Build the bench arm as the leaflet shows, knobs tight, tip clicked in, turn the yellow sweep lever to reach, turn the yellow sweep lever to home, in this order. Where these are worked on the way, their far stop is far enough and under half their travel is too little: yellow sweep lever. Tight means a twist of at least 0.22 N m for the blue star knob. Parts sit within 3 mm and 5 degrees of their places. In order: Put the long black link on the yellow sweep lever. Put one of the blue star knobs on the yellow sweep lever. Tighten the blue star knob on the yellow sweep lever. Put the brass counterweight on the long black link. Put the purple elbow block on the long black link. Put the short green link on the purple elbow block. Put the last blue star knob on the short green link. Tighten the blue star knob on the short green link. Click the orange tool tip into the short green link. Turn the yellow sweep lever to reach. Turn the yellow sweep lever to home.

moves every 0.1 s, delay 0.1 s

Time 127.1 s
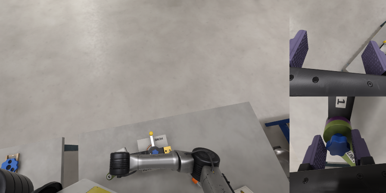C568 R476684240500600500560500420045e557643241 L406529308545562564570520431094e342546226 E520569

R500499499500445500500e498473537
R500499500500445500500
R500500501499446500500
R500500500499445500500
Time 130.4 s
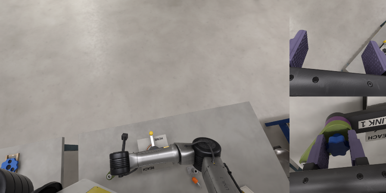C568 R476683240500600500599500486035e557639246 L406529308545563564570520431094e342545226 E520569

R500499501500555500500e500504494
R500499501500555500500
R500499501500555500500
R500499501500555500500e497522465
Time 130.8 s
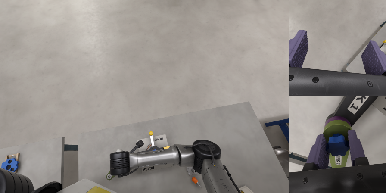C568 R476684240500600500567500426035e557645239 L406529308545563564570520431094e342545226 E520569

R500499501500552500514
R499499500500535500509
R498500500
hold
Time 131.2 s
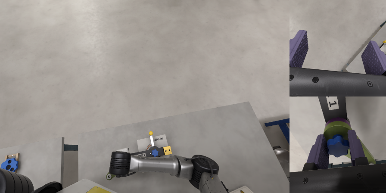C568 R476683240500600500515500401034e556650229 L406529308545563564570520431094e342545226 E520569

hold
hold
hold
hold
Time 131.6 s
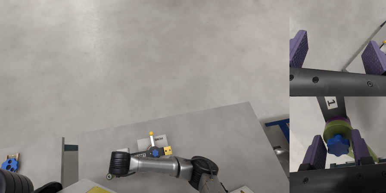C568 R476683240500600500514500401044e556650229 L406529308545563564570520431094e342546226 E520569

R500487500
R502476499
R510476497500498501500
R522486493500495501493
R539498487499486503500
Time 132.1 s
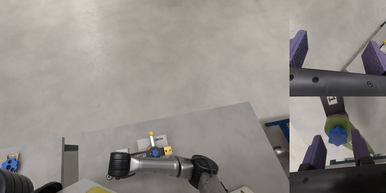C568 R479675239499600500516500401044e559649230 L406529308545563564570520431094e342546226 E520569

R551508483498476505500e564484496
R555515481497468506500e570475496
R552517482496464507500e566470496
R549517482494462507500e560467495
